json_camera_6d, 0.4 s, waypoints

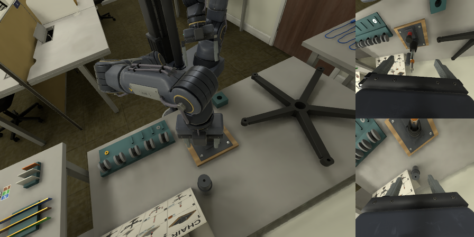R 72 73 481, 18 56 81, 98 -2 -21, 70. L 95 -236 660, 17 91 38, 98 -13 -12, 110. Base. Camera 1426, -18 -57 -80
{"right": {"position": [0.072, 0.073, 0.481], "rotation": [0.100, -0.825, 0.556, 0.978, -0.020, -0.206], "gripper": 0.070}, "left": {"position": [0.095, -0.236, 0.660], "rotation": [0.064, -0.391, 0.918, 0.984, -0.129, -0.123], "gripper": 0.110}, "base": [0.000, 0.000, 0.000]}

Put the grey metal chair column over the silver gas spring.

{"right": {"position": [0.086, 0.197, 0.540], "rotation": [0.102, -0.821, 0.562, 0.978, -0.020, -0.206], "gripper": 0.070}, "left": {"position": [0.095, -0.236, 0.660], "rotation": [0.064, -0.392, 0.918, 0.984, -0.129, -0.123], "gripper": 0.109}, "base": [0.000, 0.000, 0.000]}
